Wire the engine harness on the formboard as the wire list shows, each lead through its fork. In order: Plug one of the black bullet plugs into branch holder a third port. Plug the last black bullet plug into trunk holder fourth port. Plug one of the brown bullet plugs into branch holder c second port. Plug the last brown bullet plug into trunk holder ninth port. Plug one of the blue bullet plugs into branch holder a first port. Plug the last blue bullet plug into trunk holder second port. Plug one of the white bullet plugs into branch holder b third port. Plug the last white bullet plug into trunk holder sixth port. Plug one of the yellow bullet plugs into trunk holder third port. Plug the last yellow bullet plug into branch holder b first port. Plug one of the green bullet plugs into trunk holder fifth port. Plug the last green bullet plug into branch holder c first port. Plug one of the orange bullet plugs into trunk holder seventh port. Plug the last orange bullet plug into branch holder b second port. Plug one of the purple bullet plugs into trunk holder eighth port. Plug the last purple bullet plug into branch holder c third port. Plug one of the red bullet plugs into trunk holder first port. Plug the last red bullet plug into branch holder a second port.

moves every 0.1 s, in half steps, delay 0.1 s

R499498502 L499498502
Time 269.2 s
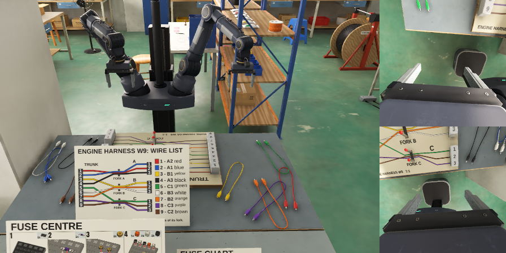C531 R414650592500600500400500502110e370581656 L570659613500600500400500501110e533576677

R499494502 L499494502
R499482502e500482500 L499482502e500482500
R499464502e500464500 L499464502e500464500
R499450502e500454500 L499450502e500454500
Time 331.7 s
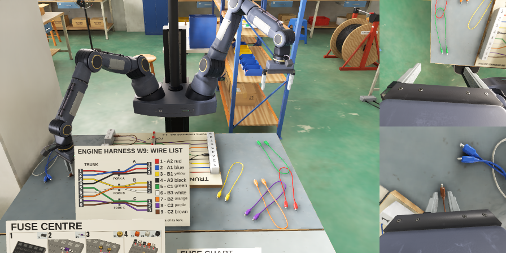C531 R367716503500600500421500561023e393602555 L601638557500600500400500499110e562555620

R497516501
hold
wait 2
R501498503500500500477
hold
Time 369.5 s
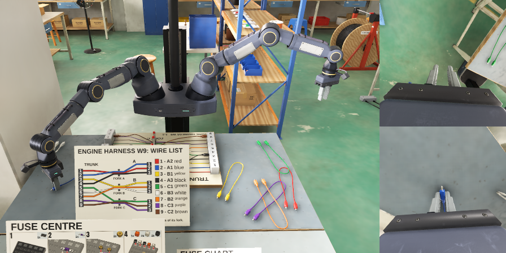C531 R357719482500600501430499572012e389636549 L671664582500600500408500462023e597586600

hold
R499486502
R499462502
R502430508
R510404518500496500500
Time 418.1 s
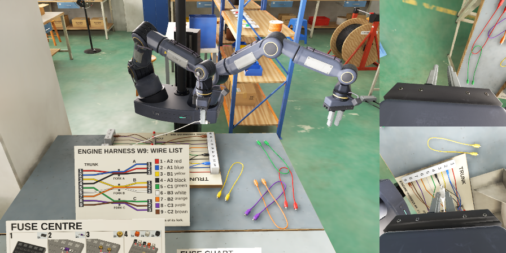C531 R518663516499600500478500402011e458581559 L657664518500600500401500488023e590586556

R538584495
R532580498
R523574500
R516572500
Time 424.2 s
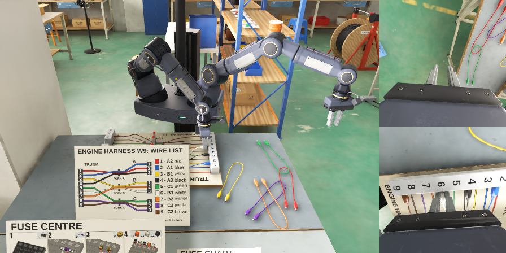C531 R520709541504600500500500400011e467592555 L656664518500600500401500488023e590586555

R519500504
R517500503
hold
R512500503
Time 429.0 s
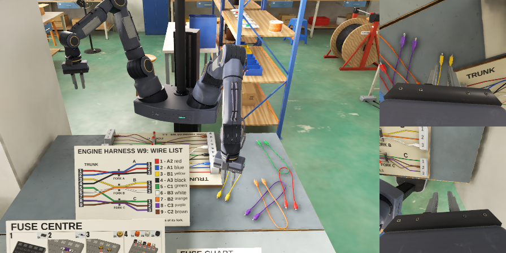C531 R364644578500600499401500484023e410555634 L538698465500600500409500540023e543589525

R425482516502518501500
R447484515501514503500
R473490510499508502500 L501498503
R492496505
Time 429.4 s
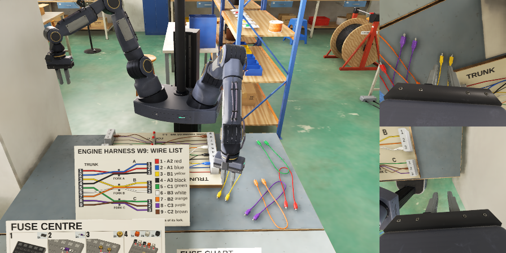C531 R347640582500600500400500499023e406555626 L537698465500600500408500540023e543589525

hold
hold
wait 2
L502498504
hold
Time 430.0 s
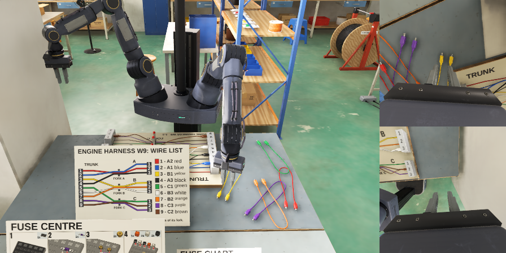C531 R347639582500600500400500500023e406555626 L537698465500600500409500540023e543589525

hold
hold
L505524503
L509548505
L509560508
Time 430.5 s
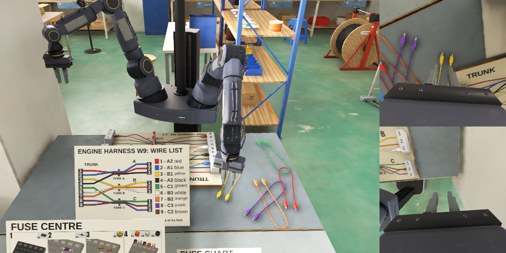C531 R347639582500600500400500500023e406555626 L538702466500600500408500540023e543591523

L506562506
L504554505
L502546504
L502534501
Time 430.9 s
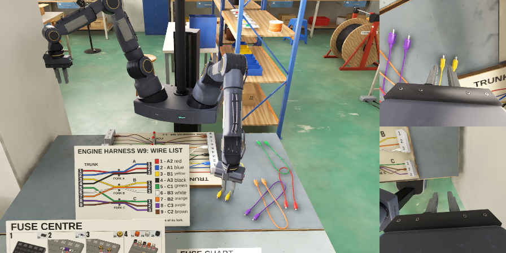C531 R347639582500600500400500500023e406555626 L539714466500600500409500540023e543599519

L502528501
L500514500
hold
hold
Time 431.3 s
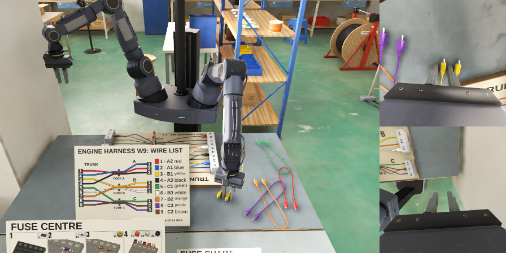C531 R347639582500600500400500500023e406555626 L539719466500600500408500540023e543601518

hold
L502498501500500500477
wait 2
L501500503
hold
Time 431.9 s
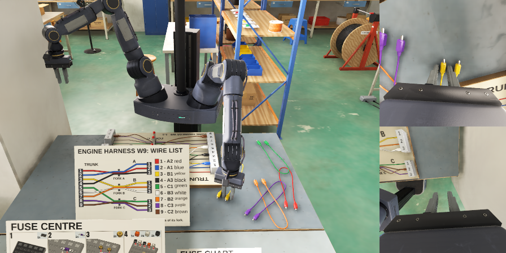C531 R347639582500600500400500500023e406555626 L539719466500600500408500540012e543601518

hold
L501486503
L499464502
R503498502 L499432502
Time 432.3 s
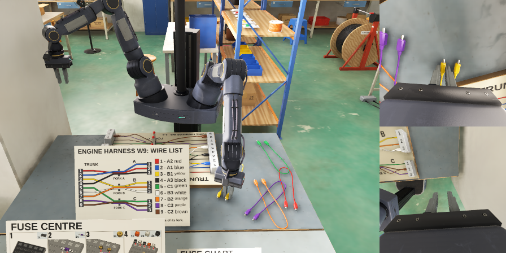C531 R347639582500600500400500500023e406555626 L539716466500600500408500540012e543599519

L501406503500498500500
L496394511500486500500
L484404530502466501500
R499500502 L474428547502448501500
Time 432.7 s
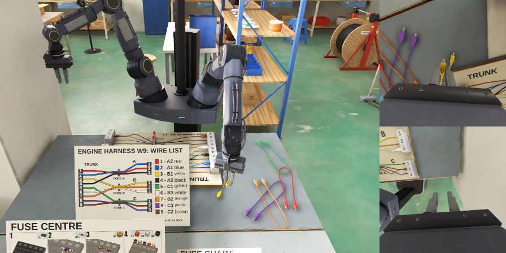C531 R347639582500600500400500500023e406555626 L538696469500600500404500529012e543585527

L470456557500438500500
L467480559500436500500
L467490559500434500500
L467494559500434500500
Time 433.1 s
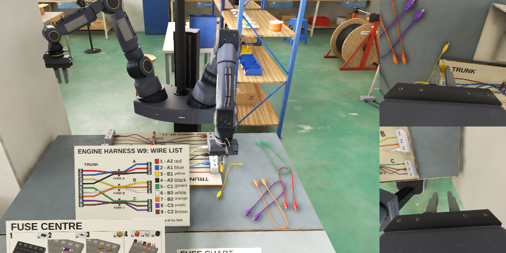C531 R347640582500600500400500500023e406555626 L531690479500600500401500489012e538577534

L469496559502434501500
L468496560502432501500
L467496562500432500500
L469496563500434500500
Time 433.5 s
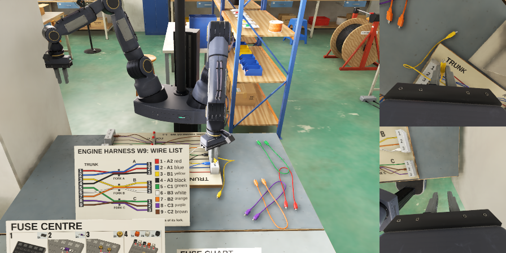C531 R347640582500600500400500500023e406555626 L524689493500600500421500439012e528569542

L471496564500432500500
L472498562500432500500
L471504560500434500500
L472516558502436501500
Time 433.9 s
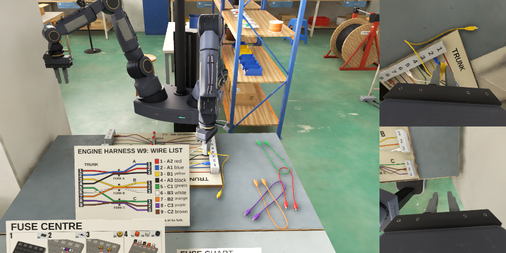C531 R347640582500600500400500500023e406555626 L518689504500600500454500411012e522566547

L472532558502436501500
L482556550500446500500
L495578535500462500500
L506580518500482500500
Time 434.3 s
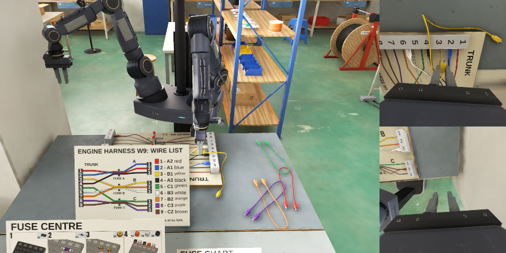C531 R347640582500600500400500500023e406555626 L513698515500600500494500400012e512567548

L509564508499492502500
L507536504499498502500
L505514503
hold
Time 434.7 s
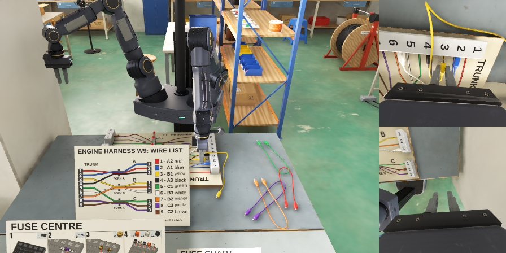C531 R347640581500600500400500500023e406555626 L514710517500600500500500400012e512576538

hold
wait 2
L506498501
L511496502
L515496502
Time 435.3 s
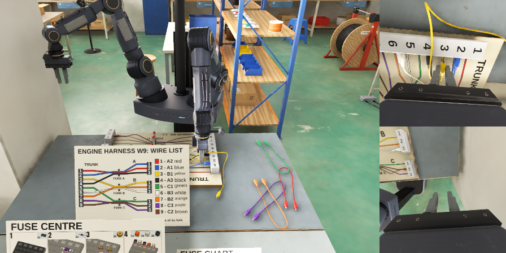C531 R347640582500600500400500500023e406555626 L515710517500600500500500400012e513576538

L518498501
L521500501
L519500500
L522500499
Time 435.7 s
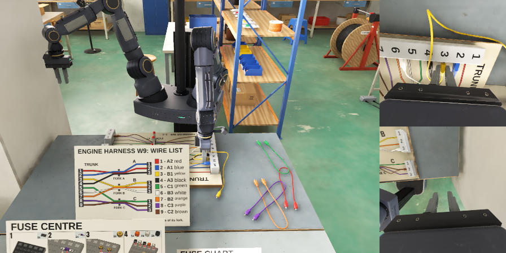C531 R346640582500600500400500500023e406555626 L518709517499600501500501400012e516575537

L523500500
hold
hold
L507500500
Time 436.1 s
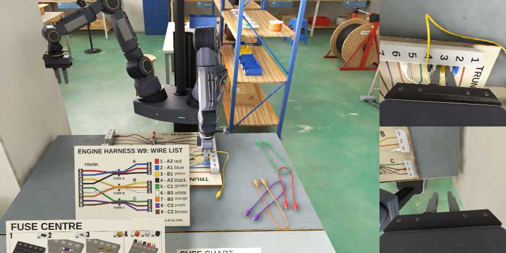C531 R346640582500600500400500500023e406555626 L519709517499600500500500400012e518575537

L503500499
L498500499
L496500500
hold
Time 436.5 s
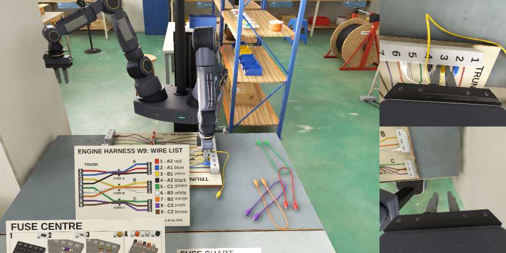C531 R347640581500600500400500499023e406555626 L519709517500600500500500400012e516575537

hold
hold
L502500501500500500500
hold
hold
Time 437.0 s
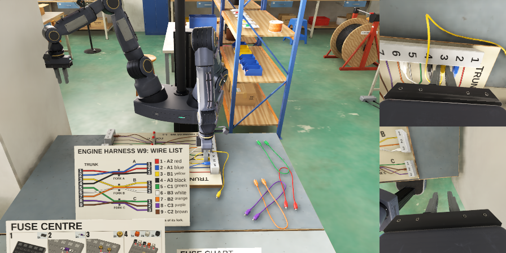C531 R347640582500600500400500500023e406555626 L519710517500600501500501400012e515575537

hold
L502500501
hold
hold
hold
L502500501500500500515
L502500501500500500512
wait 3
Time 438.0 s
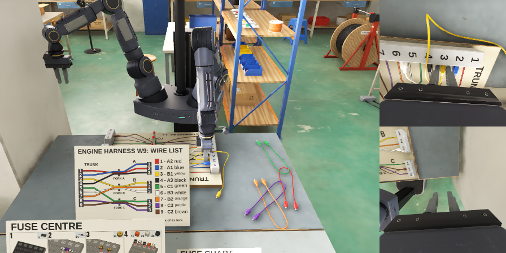C531 R347640582500600500400500500023e406555626 L519710517501600501500501400024e515576537

hold
L499492502
L496472500499500502500
L492446498499504502500
L495418490499514502500
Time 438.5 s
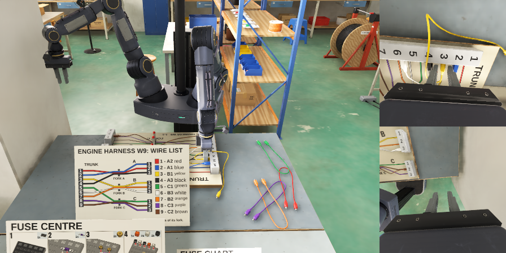C531 R347640581500600500400500500023e406555626 L518706516500600500500500400024e515571542

L498408480500526500500
L507426465500544500500
L514452450500560500500
L516474442500568500500
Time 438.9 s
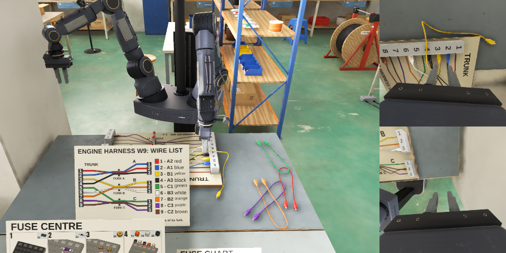C531 R347640582500600500400500500023e406555626 L518690511499600500476500403024e520564551

L516488442500570500500
L518496443498570499500
L518502443498570499500
L516502442500570500500
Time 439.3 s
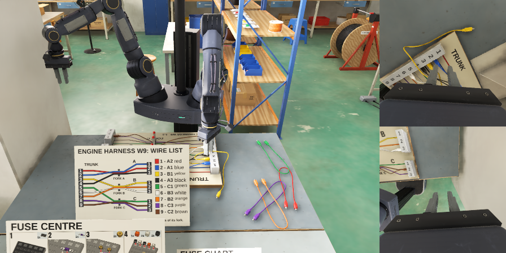C531 R347640581500600500400500500023e406555626 L521687500500600500437500422024e525566547

L515504444500568500500
L518506443500568500500
L518512443500568500500
L517518440500570500500
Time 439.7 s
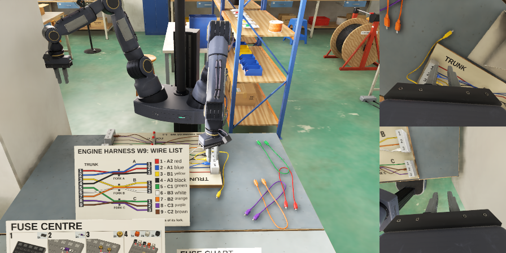C531 R347640582500600500400500500023e406555626 L525689486500600501405500469024e533573537

L516524442499568502500
L513530447499562502500
L514534454498556499500
L510530464498544499500
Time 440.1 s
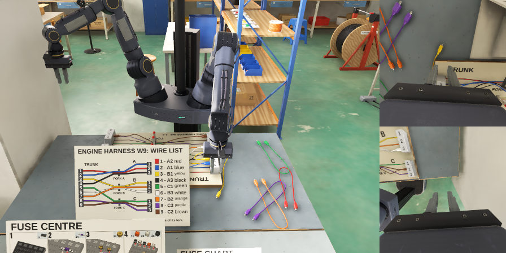C531 R347640582500600500400500500023e406555626 L528694475500600501401500511024e537580531

L506522478499528502500
L503510490499514502500
L503502499
hold
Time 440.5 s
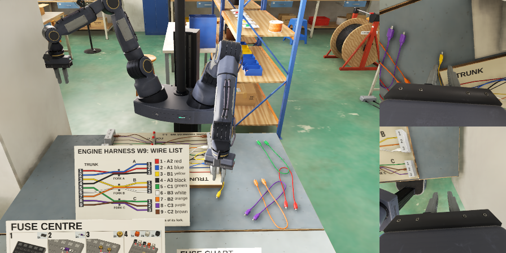C531 R347640582500600500400500500023e406555626 L529699470500600500406500534024e539586526

hold
L502502501
L504522500500504500500
L504544500500510500500
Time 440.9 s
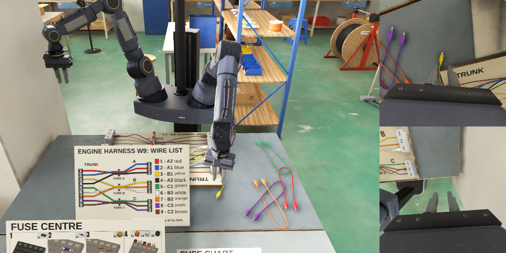C531 R347640582500600500400500500023e406555626 L529699470500600500406500535024e539587525

L504558500500512500500
L504560500500510500500
L506554501
L503544502
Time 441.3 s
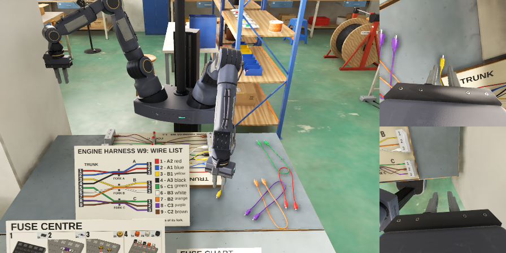C531 R347640582500600500400500500023e406555626 L530710470500600501409500541024e539593522

L502536501
L501528503
L501516503
hold
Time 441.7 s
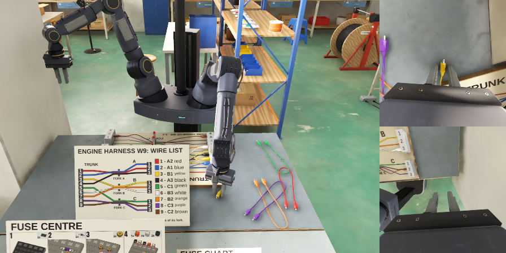C531 R347640582500600500400500500023e406555626 L530719470500600500409500541024e539599518

hold
hold
L502498501500502500477
hold
hold
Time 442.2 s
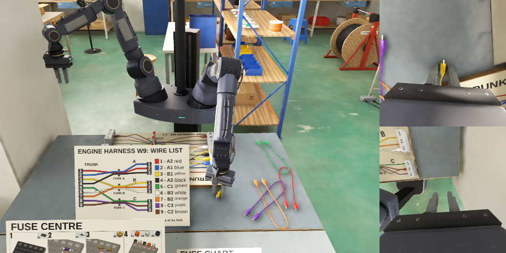C531 R347640582500600500400500500023e406555626 L530719470500600500409500542024e539599518

hold
hold
hold
L501486503
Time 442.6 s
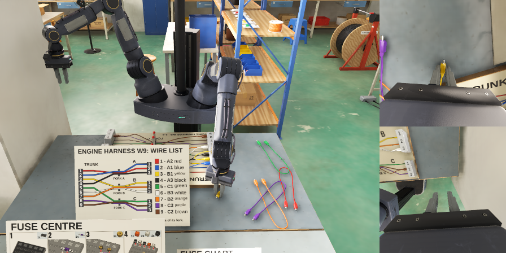C531 R347640582500600500400500500023e406555626 L530719470500600500409500542012e539599518

L501462503
L501428503
L501396503500504500500
L501376503500508500500
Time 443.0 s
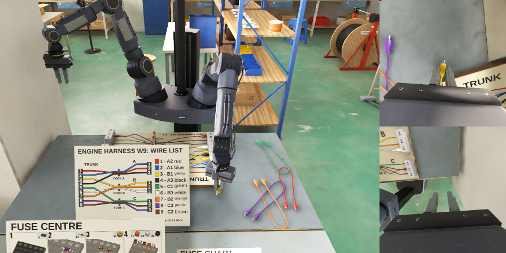C531 R347640581500600500400500500023e406555626 L530709470500600500409500542012e540590524

L497372501500514500500
L497374501500518500500
L499374502500522500500
L502372501500526500500
